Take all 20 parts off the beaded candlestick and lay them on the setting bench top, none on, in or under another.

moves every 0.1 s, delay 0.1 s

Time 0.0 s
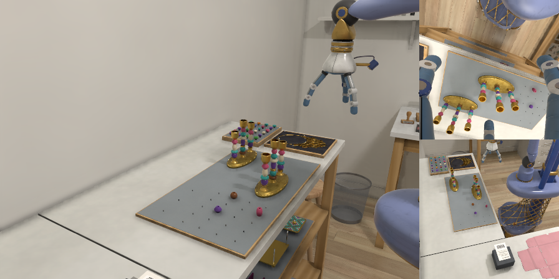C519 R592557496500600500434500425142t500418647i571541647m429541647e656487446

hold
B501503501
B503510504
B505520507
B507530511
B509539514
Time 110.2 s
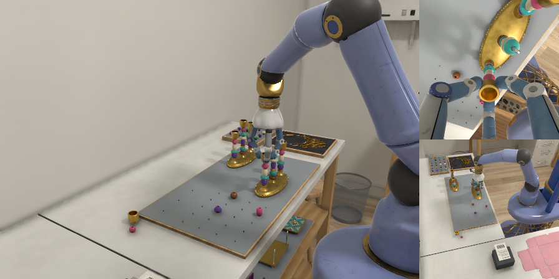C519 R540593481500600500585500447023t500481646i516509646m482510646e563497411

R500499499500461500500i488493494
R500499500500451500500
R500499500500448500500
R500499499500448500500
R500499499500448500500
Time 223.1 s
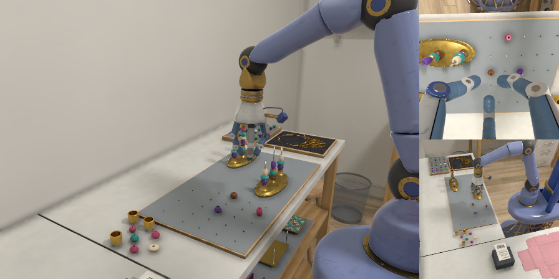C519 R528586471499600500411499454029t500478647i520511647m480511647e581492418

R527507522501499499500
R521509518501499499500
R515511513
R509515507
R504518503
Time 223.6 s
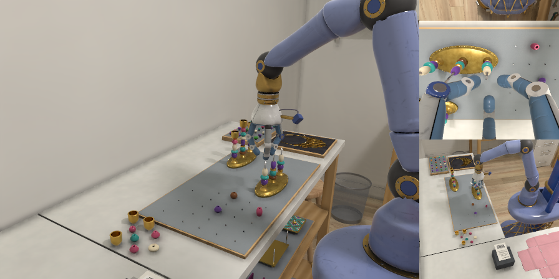C519 R540591481500600500412500453030t500478647i520511647m480512647e583493421

R500520500
R499521499
R499520500
R500519500
R500514500
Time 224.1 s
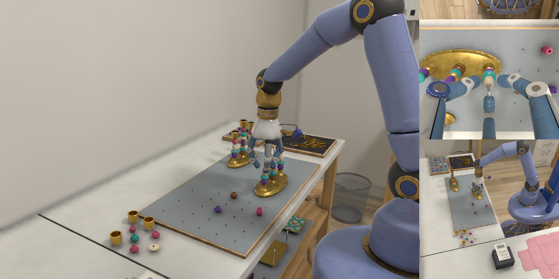C519 R540602481500600500412500453030t500478647i520511647m480512647e580495425

R500508500
R500504500
hold
hold
Rt500503500i497499500m502499500
Rt500505500i495498500m504497500
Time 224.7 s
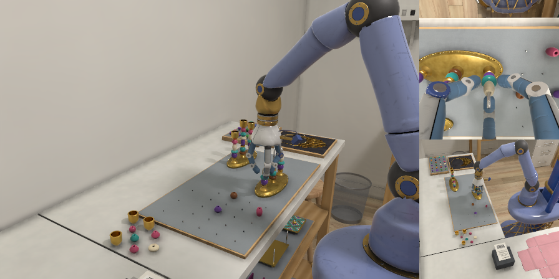C519 R540605481500600501412500453030t500478647i520511647m480512647e579496427

Rt500505500
Rt500505500i495497500m504497500
Rt500505500i495497500m505498500
Rt500505500i495497500m505498500
Rt500500499i499499500m505498500
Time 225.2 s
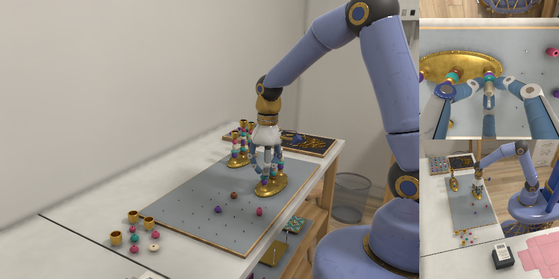C519 R540605481500600501412500453016t500485647i513508647m486508647e579496427

Rt500501499i498499499m501499499
Rt500505498i494496497m505497497
Rt500506498i493496496
hold
hold
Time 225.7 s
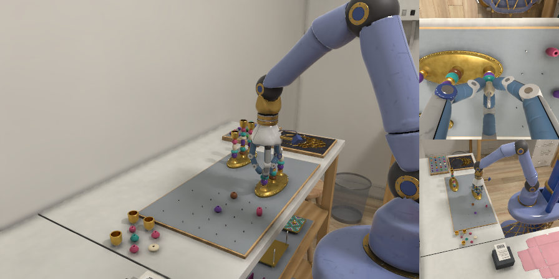C519 R540605481500600501412500453013t500486647i513507647m488507647e579496427

R500496500i494497497
R500491500
R500485500
R500481500
R500478500
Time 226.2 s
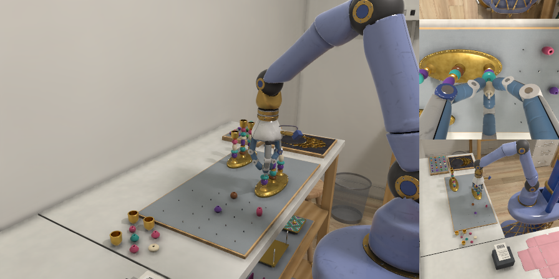C519 R540600481500600501412500453013t500486647i512507647m488507647e580495425

R500478500
R499479500
R498481498
R493486493
R487490487
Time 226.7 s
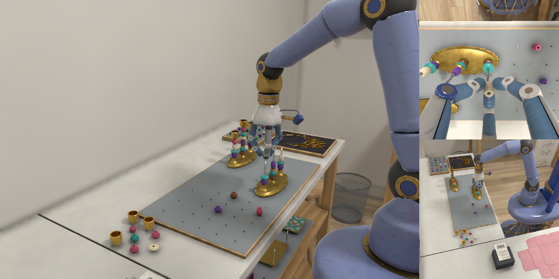C519 R539589480500600501412500453013t500486647i512507647m488507647e583493421

R481493481
R477495476499501500500
R472496472
R468498469500502500500
R465499464500503500500
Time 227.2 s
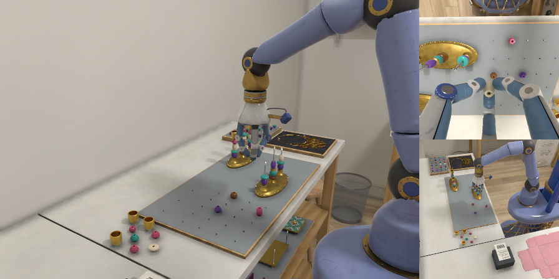C519 R527586468500600500411500454013t500486647i512507647m488507647e582492417

R463501462500503501500
R463502462500503501500t500505498i494496497m505496497
R463504463499503500500t500506498i493495497m506495497
R462505463499504500500t500506497
R462506463500504501500
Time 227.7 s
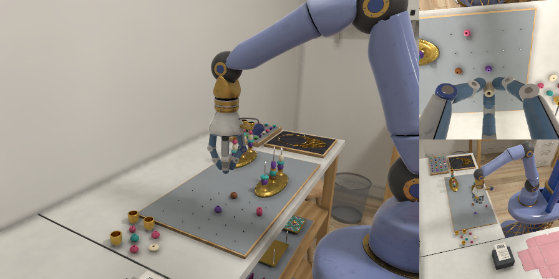C519 R508588448501600501409501459013t500486647i512507647m488507646e576493414

R462508463500503501500
R463509463499503501500
R463511463499504501500
R463513462500504501500
R464516464500503501500
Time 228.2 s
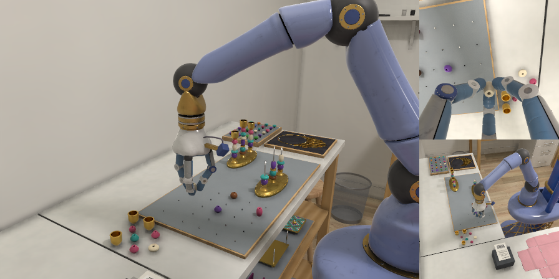C519 R488592427500600500406500466012t500486646i512507647m488507647e563498412

R465519466500503501500
R469522469
R473525472500502501500
R479527478
R484527485500501501500
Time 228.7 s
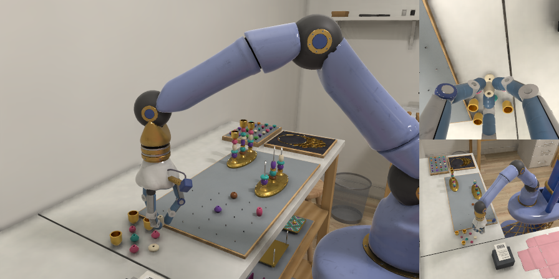C519 R471604410500600501404501471012t500486646i512507647m488507647e547508408

R490525492
R495522496
R498518499t500505498i494496496m505496497
R500515500t500504498i495497497m504497497
R500514500
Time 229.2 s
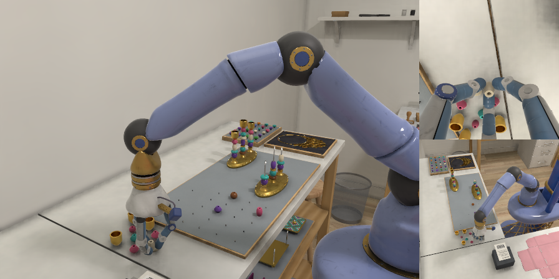C519 R467616406500600501404500471012t500486646i512507647m487507646e539515406

R500514500
R500512500t500504499
R501508500
R501504500
hold
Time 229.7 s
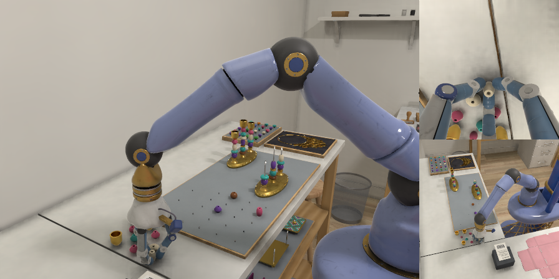C519 R467622406500600501404500471013t500485647i512507647m487507646e537518407

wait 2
Rt500502499i497498499m502499499
Rt500500499i499500500m501500500
Rt500499500i501500500m499500500
Rt500498500i501501500m498501500
Rt500498500i502501499
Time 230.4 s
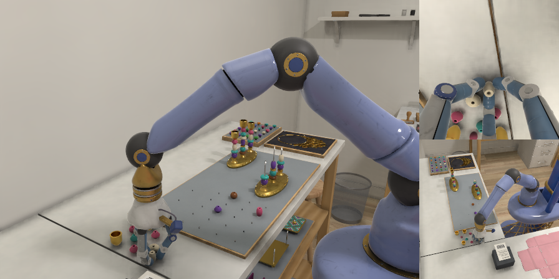C519 R467623406500600501404500471015t500484647i513507647m487507646e537518407

Rt500497500i503502500m497501500
Rt500497500i503502500m498501500
hold
hold
hold
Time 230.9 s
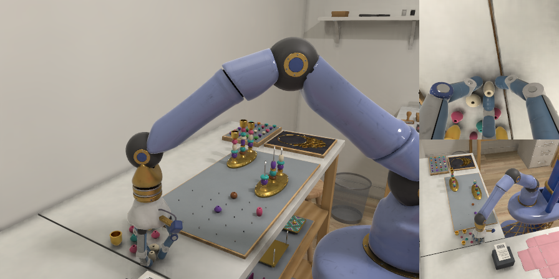C519 R467623406500600501404500471023t500480647i517509647m483510647e537518407

Rm500501501
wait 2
R499496500
R499492500
R500487500
R501482501
R501478502
R503476504
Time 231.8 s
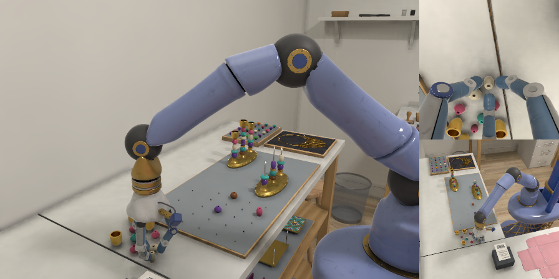C519 R467617406499600501404500471023t500480647i517509647m484510647e539516406

R508474509
R515473515
R521472522
R525473527500499499500m499500500
R529476531500498499500
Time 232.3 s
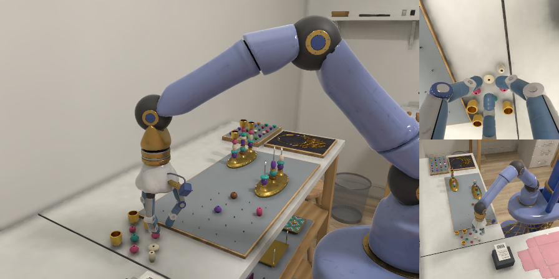C519 R473603413499600501404499471023t500480647i517510647m484510647e548507409

R531478533500498499500t500499500i501501500
R532480535500498499500
R533482536500498499500m499501500
R534484538500497499500
R535485538500497499500t500499500i501501500
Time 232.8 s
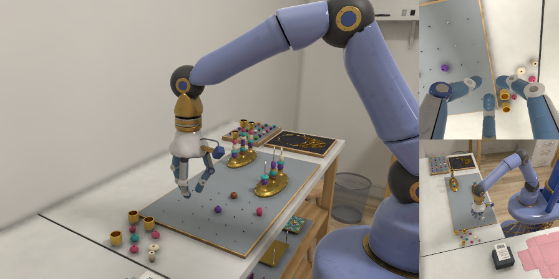C519 R489592431499600500405500468025t500479647i517510647m483510647e563498413

R534487538500498499500
R534488539500498500500t500499500i501501500m499501500
R534489539500497500500
R534490538500497499500t500499500i501500500
R535492538501497499500
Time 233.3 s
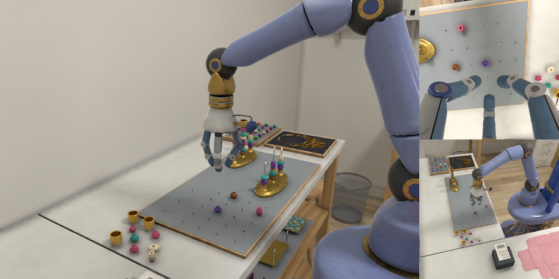C519 R508585452499600500407499463028t500478647i519511647m481511647e575493416

R535493538501497499500
R534493539500498499500
R533494539500498499500
R534497539500498500500
R534498538501497500500
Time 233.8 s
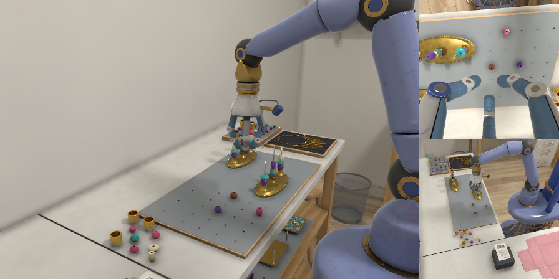C519 R526581473500600500409500458029t500478647i519511647m481511647e581492419

R534499538
R535500538500498499500
R535503538500498500500
R533506537501498500500
R529510533
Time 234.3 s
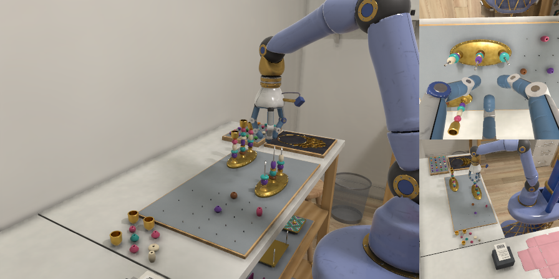C519 R544581494499600500411499454029t500478647i519511647m481511647e584494427

R525512528501499499500
R520516522e497508515
R515519516
R508521509
R504522503
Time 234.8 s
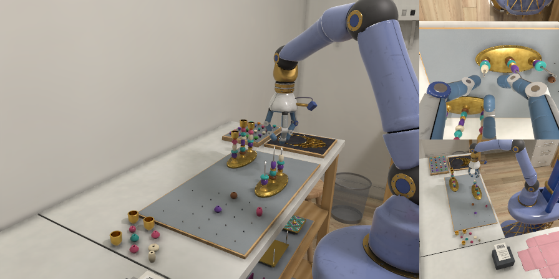C519 R556589508500600500412500452029t500478647i519511647m481511647e583499436

R501522500
R500521500
R500521500
R500519501
R500514500
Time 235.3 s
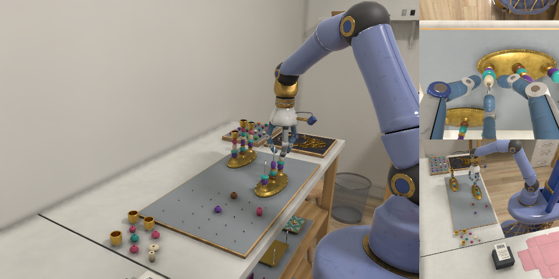C519 R557600509500600500412500453029t500478647i519511647m481511647e582501440

R500509500
R500504500
hold
hold
Rt500504500i497498500m503498500
Rt500506500i495497500m505497500
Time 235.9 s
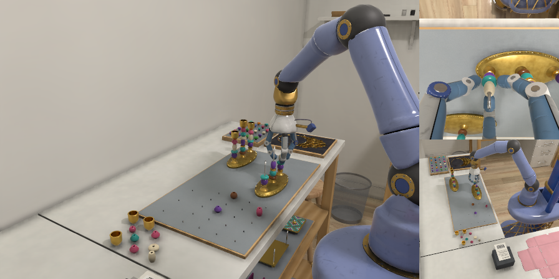C519 R557605509500600501412501453029t500478647i519511647m481511647e581503442

Rt500506500i495497500m505497500
Rt500506499i495497499m506496499
Rt500506499i495497499m506496499
Rt500505500i495497500
Rt500502499i496498498m504498498
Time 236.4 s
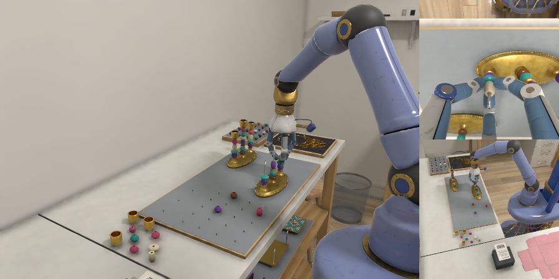C519 R557605509500600501412501453015t500485647i514508647m487508647e581503442

Rt500505497i492496495m508495495
hold
Ri493496496m507496496
hold
hold
